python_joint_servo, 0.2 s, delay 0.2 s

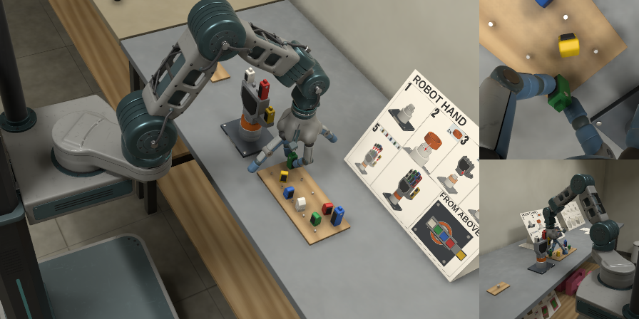R joints 46 -40 25 108 0 47 -100, 549 -161 897, 0 0 -100, -7 100 0, 18, tips 0 -19 157, 123 0 138, 0 18 157, -123 0 139. Torso joints 594. Base. Camera -135 -1031 2044, 35 58 -73, 90 -43 9
arm.servo_j([0.810, -0.705, 0.435, 1.889, 0.004, 0.817, -1.746])
arm.gripper.move(0.018)
arm.move_thumb(0.000, -0.019, 0.157)
arm.move_index(0.123, 0.000, 0.138)
arm.move_middle(0.000, 0.018, 0.157)
arm.move_ring(-0.123, 0.000, 0.139)
torso.move(0.594)
base.move(0.000, 0.000, 0.000)

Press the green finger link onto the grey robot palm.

arm.servo_j([0.805, -0.697, 0.373, 1.868, 0.005, 0.900, -1.749])
arm.gripper.move(0.001)
arm.move_thumb(0.000, 0.012, 0.137)
arm.move_index(0.114, 0.000, 0.146)
arm.move_middle(0.000, -0.025, 0.123)
arm.move_ring(-0.113, 0.000, 0.146)
